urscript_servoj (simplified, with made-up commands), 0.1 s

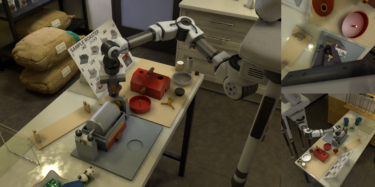R joints 25 109 -93 93 -71 86 115, 735 207 148, 0 1 -100, -74 -67 0, 22. Torso joints 685. Base. Camera 73 991 947, 43 -66 -62, -84 -55 0
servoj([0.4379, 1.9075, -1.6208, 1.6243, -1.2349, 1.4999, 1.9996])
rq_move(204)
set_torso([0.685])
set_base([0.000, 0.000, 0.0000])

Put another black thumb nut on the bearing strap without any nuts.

servoj([0.4390, 1.9544, -1.6681, 1.6279, -1.1924, 1.4531, 2.4873])
rq_move(254)
set_base([0.000, 0.000, -0.0002])
